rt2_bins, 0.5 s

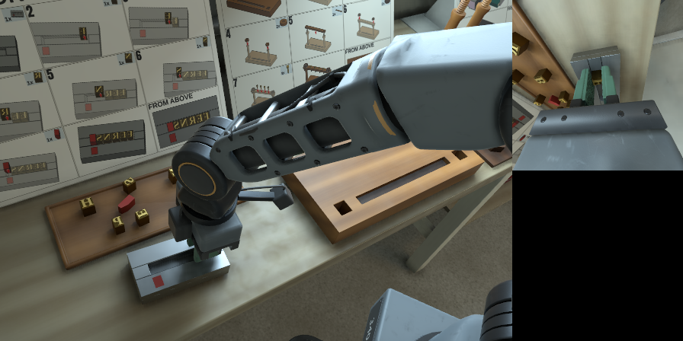R 449 -28 827, 0 0 -100, -76 66 0, 16. Camera 332 273 1389, 14 -63 -76, -91 -39 15

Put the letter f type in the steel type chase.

0 128 127 123 128 128 128 170
